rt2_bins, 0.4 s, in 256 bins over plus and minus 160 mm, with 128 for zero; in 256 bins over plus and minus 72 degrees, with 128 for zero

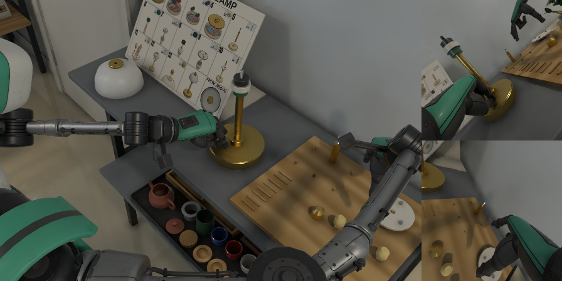R 646 -426 86, 0 0 -100, 89 45 0, 96, tips 15 -12 123, 24 104 125, 7 107 125, -10 40 66, -21 39 59. L 565 -94 21, 46 -24 -86, -76 40 -51, 0, tips 9 -54 119, 16 -58 127, 6 -44 70, -10 -42 61, -21 -40 56. Base. Camera -13 -540 770, 55 45 -71, 64 -77 1

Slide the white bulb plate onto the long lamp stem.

0 133 92 106 128 129 127 0 128 128 128 128 128 128 128 128 128 128 128 128 128 128 128 128 128 128 128 128 128 254 128 128 128 128 128 128 128 128 128 128 128 128 128 128 128 128 128 128
